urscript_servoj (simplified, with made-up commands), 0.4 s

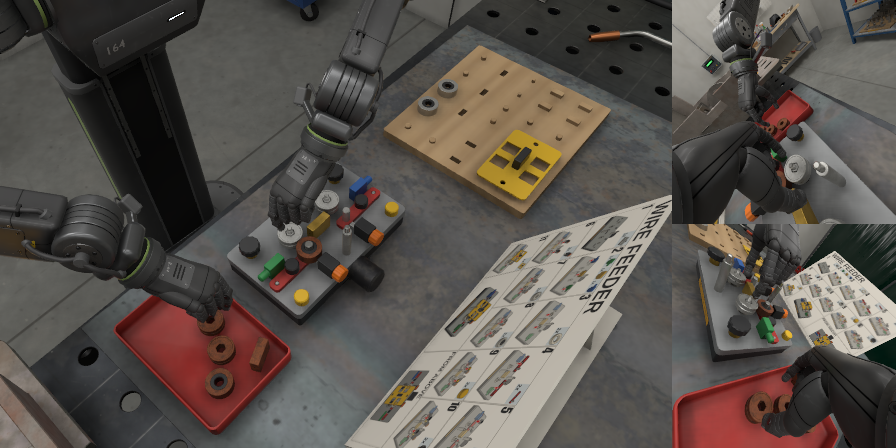R joints 104 61 -120 111 81 -35 14, 517 -216 72, 0 0 -100, 78 63 0, 29, tips 13 11 104, 12 68 105, 5 37 62, -9 34 55, -18 33 50. L joints 95 24 -103 89 115 -46 -34, 510 -36 105, 1 0 -100, -4 100 0, 30, tips 13 -10 104, 12 -69 105, 5 -37 62, -8 -34 54, -18 -33 49. Torso joints 708. Base. Camera 905 -339 778, -41 40 -82, 70 71 0
right: servoj([1.8153, 1.0731, -2.0950, 1.9292, 1.4144, -0.6024, 0.2432])
right: rq_move(163)
right: set_thumb([0.013, 0.011, 0.104])
right: set_index([0.012, 0.068, 0.105])
right: set_middle([0.005, 0.037, 0.062])
right: set_ring([-0.009, 0.034, 0.055])
right: set_little([-0.018, 0.033, 0.050])
left: servoj([1.6620, 0.4118, -1.8060, 1.5450, 1.9997, -0.7994, -0.5870])
left: rq_move(159)
left: set_thumb([0.013, -0.010, 0.104])
left: set_index([0.012, -0.069, 0.105])
left: set_middle([0.005, -0.037, 0.062])
left: set_ring([-0.008, -0.034, 0.054])
left: set_little([-0.018, -0.033, 0.049])
set_torso([0.708])
set_base([0.000, 0.000, 0.0000])

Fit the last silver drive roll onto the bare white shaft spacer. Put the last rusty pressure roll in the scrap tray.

right: servoj([1.8503, 0.8851, -2.0195, 1.8698, 1.5570, -0.6560, 0.1857])
right: rq_move(159)
right: set_thumb([0.012, 0.010, 0.104])
right: set_index([0.013, 0.069, 0.105])
right: set_little([-0.018, 0.033, 0.049])
left: servoj([1.7486, 0.7379, -1.9057, 1.8079, 1.9140, -0.7271, -0.4365])
left: set_index([0.013, -0.069, 0.105])
left: set_ring([-0.008, -0.034, 0.055])
left: set_little([-0.018, -0.033, 0.050])
set_base([0.000, 0.000, 0.0001])
